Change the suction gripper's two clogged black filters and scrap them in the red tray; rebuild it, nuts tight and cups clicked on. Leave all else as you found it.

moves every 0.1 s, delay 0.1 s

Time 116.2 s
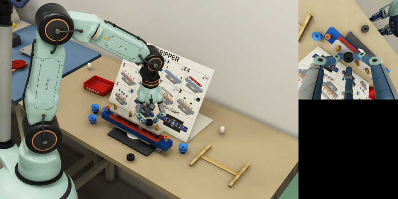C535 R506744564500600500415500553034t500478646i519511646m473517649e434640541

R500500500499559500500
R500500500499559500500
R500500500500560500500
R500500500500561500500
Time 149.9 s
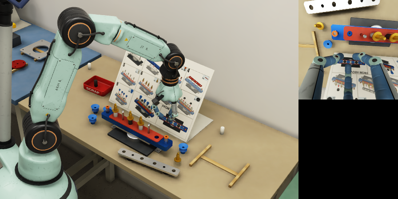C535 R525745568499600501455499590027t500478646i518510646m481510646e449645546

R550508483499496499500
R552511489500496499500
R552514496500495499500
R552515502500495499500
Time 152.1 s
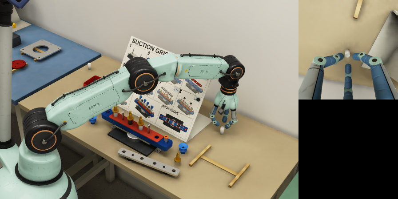C535 R579764585500600500439500579027t500478646i518510646m481510646e497694559

R501506497
R500509499
R500512500
R500512500
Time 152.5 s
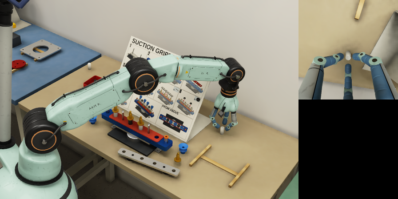C535 R580767584500600500439500579027t500478646i518510646m481510646e497695559

R500508500
hold
hold
Rt500505500i496498500m504498500
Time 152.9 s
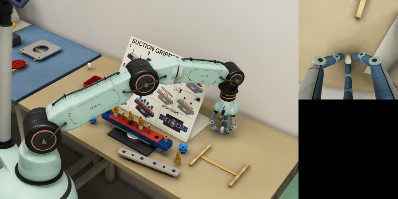C535 R580771584500600500439500579027t500478646i518510646m481510646e498696559

Rt500510500i492496500
Rt500505500i497498500m504498500
Rt500504500i496498500m504498500
Rt500503500i497498500m504498500
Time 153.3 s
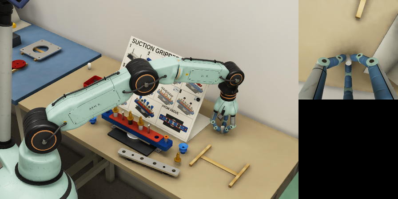C535 R580771584500600500439500579015t500485646i513508646m485508647e498695559

Rt500501500i499499500m502499500
Rt500504498i495497497m506497497
Rt500508495i489494493m512493493
Rt500512493i485492490m516491490
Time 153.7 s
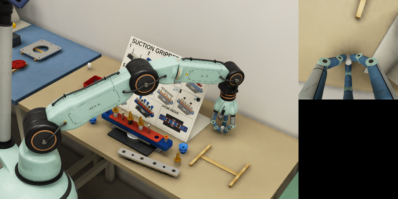C535 R580771584500600500439500579012t500487646i512507646m487508647e498695559

Rt500511494i486492491
hold
Rt500510495
Ri487493492
R500499500
R500491499
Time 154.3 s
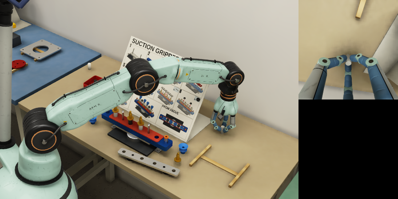C535 R580770584500600500439500579010t500488645i511506645m487507646e498695559

R499483496500501500500
R493479485500503500500
R486478473500504500500
R480479465500504500500
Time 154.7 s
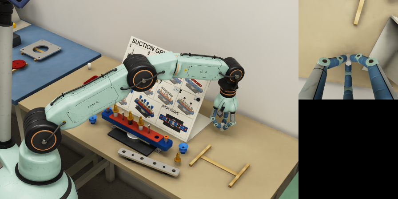C535 R578763580500600500441500581010t500488645i511506645m488507646e496690557

R475482463500504500500
R469483467500504500500
R463483475500504501500
R457483483499504501500
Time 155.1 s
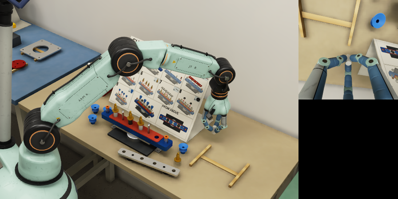C535 R566756565501600501446500584010t500488645i511506645m488507646e485671550

R455483490499504501500
R454483494499504501500
R454484495500504501500
R452486495500504501500
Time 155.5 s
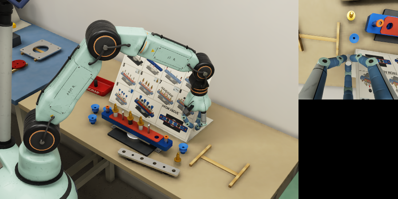C535 R546748561501600500451500587010t500488645i511506645m488507646e468655547

R451488495500504501500
R451492496499504501500
R452497497499504501500
R459508498500504501500
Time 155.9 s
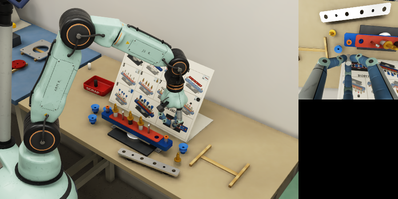C535 R522744559501600500457501590010t500488645i511506645m487507646e445643543

R469517499500504501500
R483520500
R494517500500502501500
R499510500
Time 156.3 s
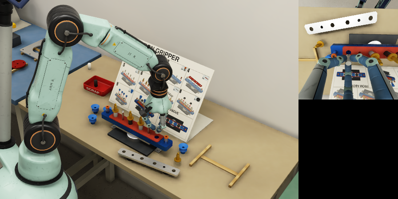C535 R513752559500600500461500592010t500488645i511507645m487507646e442642543

hold
hold
hold
R501501500
R500502499
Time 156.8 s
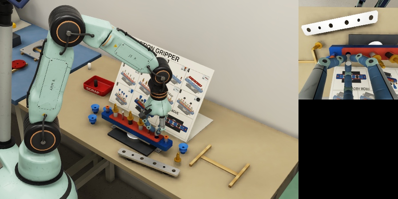C535 R513753559500600500462500592010t500488645i511507645m487507646e442642543

R500503498
R500505499
R500506500
R500505500
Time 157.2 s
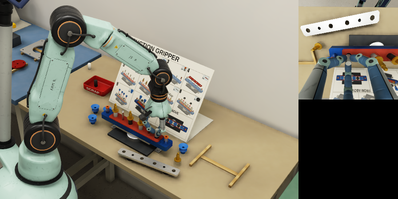C535 R513754558500600500462500592010t500488645i511507645m487507646e443642543

R500505500
R500505500
R500506500
R500506500
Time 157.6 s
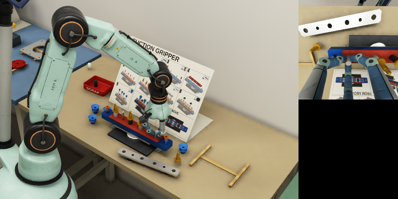C535 R513757558500600500462500592010t500488645i511507645m487507646e444643543

R500504500
hold
hold
Rt500506497i492496496m510495495
Rt500501499i499499499m502499499
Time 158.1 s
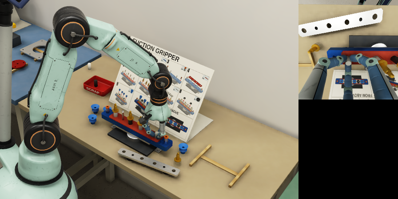C535 R513758558500600500462500592010t500488645i511507645m488507646e445643544

Rt500498500i501501500m499501500
Rt500496500i503502500m497502500
Ri503502500m497502500
hold
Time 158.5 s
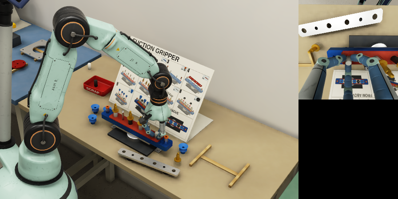C535 R513758558500600500462500592015t500485645i513508645m486508646e445643544

Rt500498500
Rt500497501i502501501m499501501
Rt500497501m499501500
Ri502501501
hold
Rt500499500m499500500
hold
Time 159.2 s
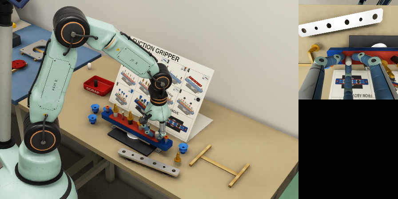C535 R513758558500600500462500592023t500480646i517510646m483510646e445643544

R500496500t500494500i505503500m495503500
R500485500
R502477498
R507475493
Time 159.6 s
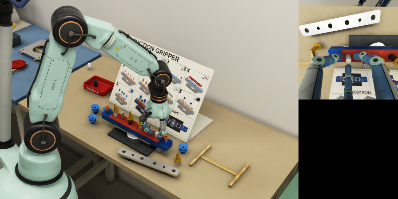C535 R513754558500600500462500592033t500475646i521512646m479512646e444642543

R514483485
R524495476
R531507469
R533516467
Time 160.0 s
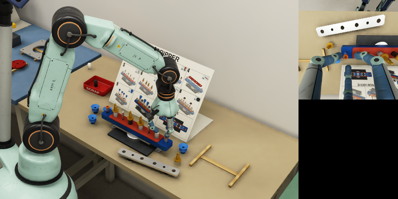C535 R521749550500600500462500592035t500474646i522513646m478513646e444642542

R529521470
R520521479
R511517489
R505508496
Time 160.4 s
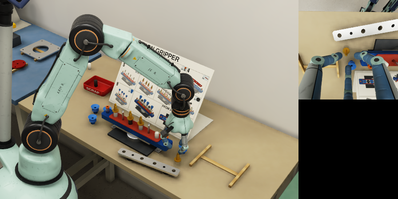C535 R531757539499600500462499592035t500474646i522513646m478513646e457647540

R501502499
hold
hold
R500508500
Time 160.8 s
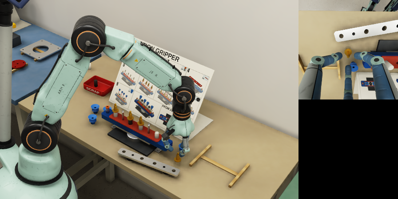C535 R532758538500600500462500592035t500474646i522513646m478513646e459648540

R500517500
R500522501
R500523501
R500521500
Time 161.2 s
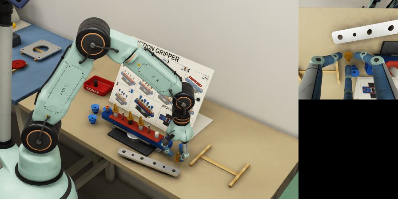C535 R532765538500600500462500592035t500474646i522513646m478513646e462650540

R500517500
R500509500
R500503500
hold
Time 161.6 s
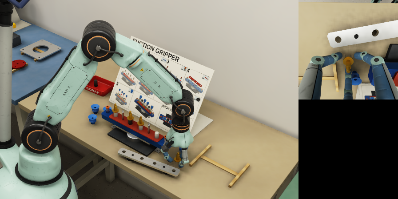C535 R532771538500600500462500592035t500474646i522513646m478513646e466652541

Rt500504500i496498500m503498500
hold
Rt500504500i496498500m503498500
Rt500504500i496497500m503498500
Rt500504500i496497500m503498500
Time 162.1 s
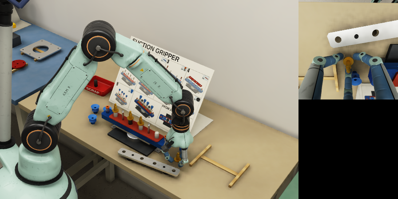C535 R532771538500600500462500592027t500479646i518511646m481511646e466652541

Rt500504500i497498500m503498500
Rt500501500m501500500
Rt500503498i494497497m504498498
Ri495497497
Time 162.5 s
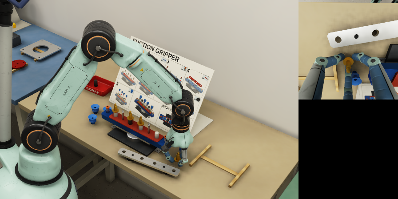C535 R532771538500600500462500592023t500481647i517510647m483510646e466652541

Rt500504498i494496497m505497498
Rt500505498m505497498
Rt500506498i493495497m506497498
Rm507497497
R500494500
